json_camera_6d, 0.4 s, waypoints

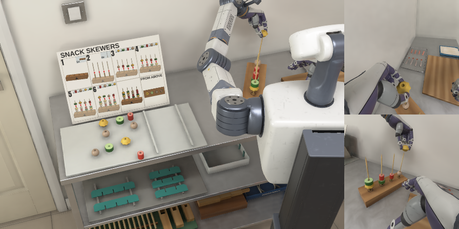R 512 -153 1747, -47 65 60, -30 -75 59, 96, tips 15 -12 123, 21 106 124, 4 106 125, -13 107 122, -28 104 102. L 386 -350 1827, 42 82 39, -57 58 -59, 13, tips 15 -28 124, 15 -68 125, 7 -44 67, -10 -42 59, -22 -41 53. Base. Camera 1261, -1 -72 -69
{"right": {"position": [0.512, -0.153, 1.747], "rotation": [-0.829, -0.097, -0.551, -0.301, -0.753, 0.585], "gripper": 0.096, "thumb": [0.015, -0.012, 0.123], "index": [0.021, 0.106, 0.124], "middle": [0.004, 0.106, 0.125], "ring": [-0.013, 0.107, 0.122], "little": [-0.028, 0.104, 0.102]}, "left": {"position": [0.386, -0.350, 1.827], "rotation": [0.705, -0.025, -0.709, -0.569, 0.576, -0.587], "gripper": 0.013, "thumb": [0.015, -0.028, 0.124], "index": [0.015, -0.068, 0.125], "middle": [0.007, -0.044, 0.067], "ring": [-0.010, -0.042, 0.059], "little": [-0.022, -0.041, 0.053]}, "base": [0.000, 0.000, 0.000]}

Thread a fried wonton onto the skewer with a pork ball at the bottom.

{"right": {"position": [0.512, -0.154, 1.747], "rotation": [-0.829, -0.097, -0.551, -0.301, -0.753, 0.585], "gripper": 0.096, "thumb": [0.015, -0.012, 0.123], "index": [0.021, 0.106, 0.124], "middle": [0.004, 0.106, 0.125], "ring": [-0.013, 0.107, 0.122], "little": [-0.028, 0.104, 0.102]}, "left": {"position": [0.385, -0.340, 1.836], "rotation": [0.705, -0.026, -0.709, -0.568, 0.577, -0.586], "gripper": 0.000, "thumb": [0.015, -0.034, 0.123], "index": [0.015, -0.063, 0.124], "middle": [0.007, -0.044, 0.067], "ring": [-0.010, -0.041, 0.059], "little": [-0.021, -0.040, 0.054]}, "base": [0.000, 0.000, 0.000]}
